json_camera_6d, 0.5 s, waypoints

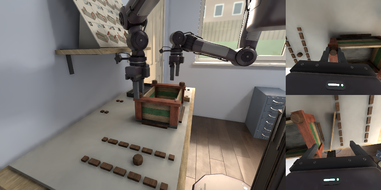R 190 -113 791, 3 94 34, 45 -32 83, 110. L -17 -2 554, 2 94 34, 48 -31 82, 26. Camera 323, -3 -94 -34
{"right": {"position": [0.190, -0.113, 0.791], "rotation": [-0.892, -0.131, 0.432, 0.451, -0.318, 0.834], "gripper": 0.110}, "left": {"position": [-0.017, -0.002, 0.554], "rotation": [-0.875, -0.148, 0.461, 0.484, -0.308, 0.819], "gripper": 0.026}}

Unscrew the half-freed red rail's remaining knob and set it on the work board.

{"right": {"position": [0.191, -0.113, 0.790], "rotation": [-0.892, -0.132, 0.432, 0.451, -0.318, 0.834], "gripper": 0.110}, "left": {"position": [-0.015, -0.004, 0.553], "rotation": [-1.000, 0.025, -0.002, -0.010, -0.339, 0.941], "gripper": 0.000}}
